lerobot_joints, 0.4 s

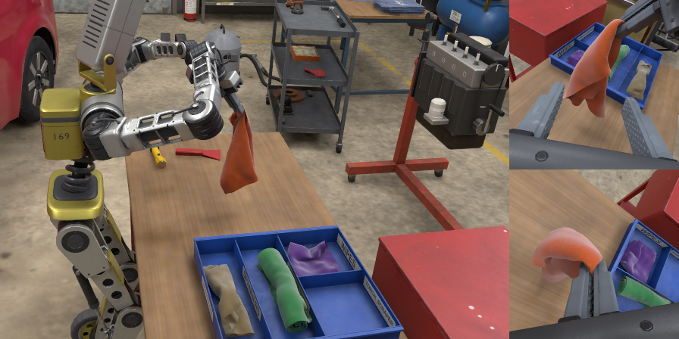R joints 112 27 -78 107 82 -102 30, 455 -75 399, 55 -5 -83, 61 -66 44, 2. L joints 92 65 -71 124 108 -41 -6, 419 78 394, 37 -83 -42, -91 -41 0, 62. Torso joints 433. Base. Camera 67 -1705 1130, 24 84 -49, 97 -23 7
{"right_j1.pos": 112.1, "right_j2.pos": 27.1, "right_j3.pos": -77.8, "right_j4.pos": 107.4, "right_j5.pos": 81.7, "right_j6.pos": -102.2, "right_j7.pos": 29.6, "right_grip.pos": 2, "left_j1.pos": 91.6, "left_j2.pos": 64.8, "left_j3.pos": -71.1, "left_j4.pos": 124.4, "left_j5.pos": 108.3, "left_j6.pos": -41.2, "left_j7.pos": -6.1, "left_grip.pos": 57, "t1.pos": 432.7, "forward.pos": 0.0, "left.pos": 0.0, "turn_left.pos": 0.0}

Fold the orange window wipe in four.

{"right_j1.pos": 114.9, "right_j2.pos": 26.9, "right_j3.pos": -81.1, "right_j4.pos": 106.9, "right_j5.pos": 83.8, "right_j6.pos": -100.4, "right_j7.pos": 41.4, "right_grip.pos": 2, "left_j1.pos": 91.1, "left_j2.pos": 64.6, "left_j3.pos": -71.2, "left_j4.pos": 123.1, "left_j5.pos": 108.6, "left_j6.pos": -41.3, "left_j7.pos": -7.3, "left_grip.pos": 53, "t1.pos": 433.6, "forward.pos": -0.2, "left.pos": 0.0, "turn_left.pos": 0.0}
